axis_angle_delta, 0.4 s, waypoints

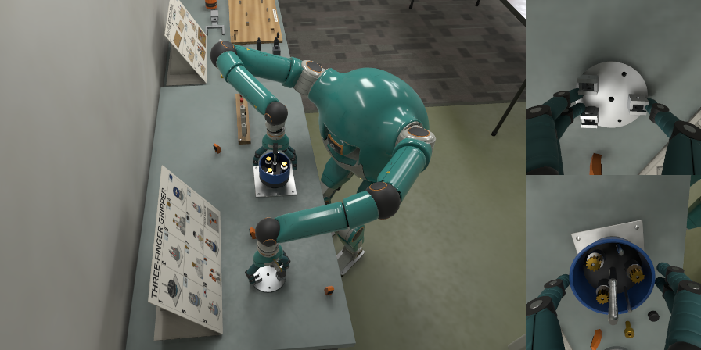R 372 -107 96, -1 1 -100, -72 70 1, 120, tips 0 -69 145, 12 68 147, -12 68 147. L 650 160 27, 0 0 -100, 97 -24 0, 84, tips 0 52 146, 12 -49 146, -12 -48 147. Base. Camera 1030 564 1153, -43 -48 -77, -75 66 0

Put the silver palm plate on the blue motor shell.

right position: 0.0 0.0 0.3; rotation: 0.82 0.48 0.31 0.2; gripper: 12.1; thumb: 0.0 -0.1 0.0; index: 0.0 0.0 0.0; middle: 0.0 0.0 0.0
left position: 0.0 0.0 0.0; rotation: 0.76 0.46 0.46 0.6; gripper: 6.5; thumb: 0.0 -2.6 -0.2; index: 0.0 2.4 -0.2; middle: 0.0 2.0 -0.2
base: 0.0 0.0 0.0
